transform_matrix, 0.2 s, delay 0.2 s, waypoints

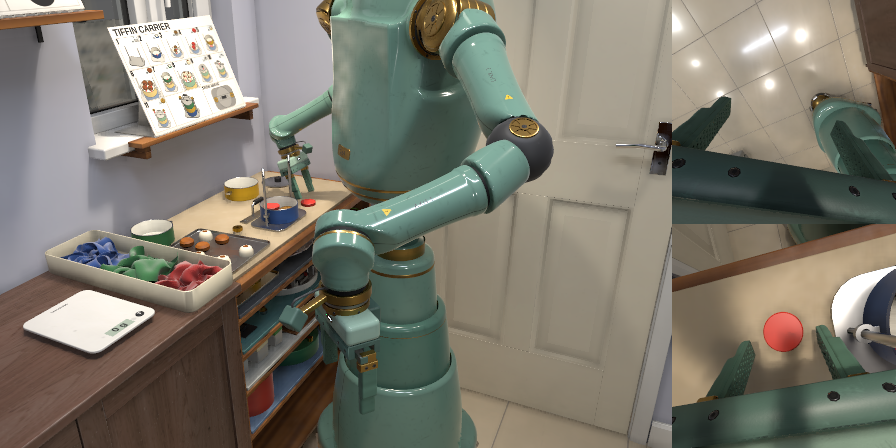R 45 -533 834, -21 27 -94, 78 62 0, 68. L 383 524 959, 0 0 -100, 0 -100 0, 110. Base. Camera 660 1142 1489, -36 -84 -40, -91 41 -3
right matrix: -0.583 0.784 -0.213 0.045 0.736 0.621 0.271 -0.533 0.345 0.001 -0.939 0.834; gripper: 0.068
left matrix: 1.000 0.001 -0.001 0.383 0.001 -1.000 0.000 0.524 -0.001 0.000 -1.000 0.959; gripper: 0.110
base: 0.000 0.000 0.000

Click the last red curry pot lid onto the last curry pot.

right matrix: -0.583 0.784 -0.214 0.043 0.737 0.621 0.267 -0.532 0.342 -0.002 -0.940 0.826
left matrix: 1.000 0.001 0.000 0.383 0.001 -1.000 -0.001 0.524 0.000 0.001 -1.000 0.959
base: 0.000 0.000 0.001
